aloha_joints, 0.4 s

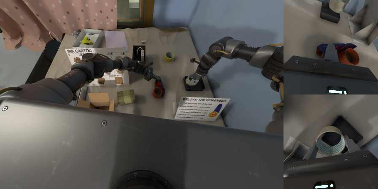R joints 83 34 -109 74 -66 1 71, 574 -330 108, -1 0 -100, 87 -50 -1, 81. L joints 62 9 -105 52 -15 34 -120, 566 -66 72, -6 -87 -49, -99 -2 15, 0. Torso joints 795. Base. Camera 109 8 728, 41 6 -91, 14 -99 0
[1.085, 0.158, -1.834, 0.916, -0.266, 0.596, -2.091, 0.00, 1.443, 0.594, -1.903, 1.300, -1.157, 0.009, 1.246, 0.74, 0.795, 0.000, 0.000, 0.000]

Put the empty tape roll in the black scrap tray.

[1.084, 0.152, -1.839, 0.906, -0.270, 0.596, -2.090, 0.00, 1.417, 0.606, -1.901, 1.105, -1.138, 0.071, 1.206, 0.65, 0.794, 0.000, 0.000, 0.000]
